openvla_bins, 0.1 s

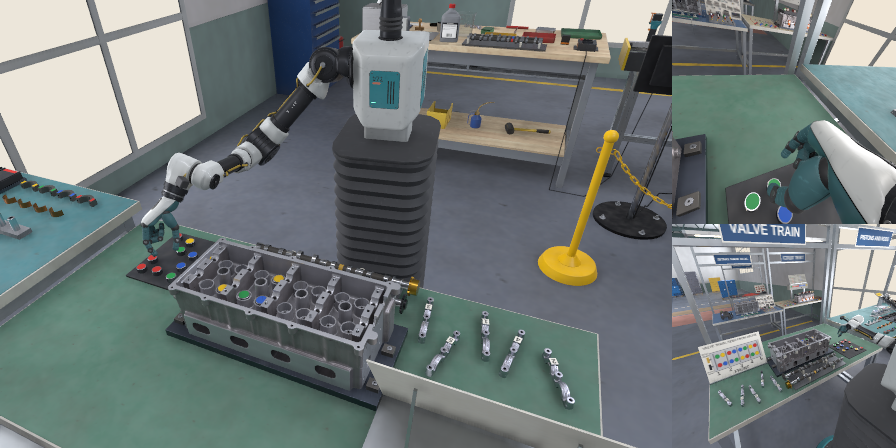R -461 66 1233, 19 95 23, -90 26 -34, 24, tips 15 20 124, 15 74 126, 6 43 74, -10 40 66, -21 39 59. Base. Camera 853, -3 -82 -57

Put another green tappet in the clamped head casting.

127 139 137 127 129 128 63 128 128 128 128 128 128 128 128 128 128 128 128 128 128 128 128 128 128
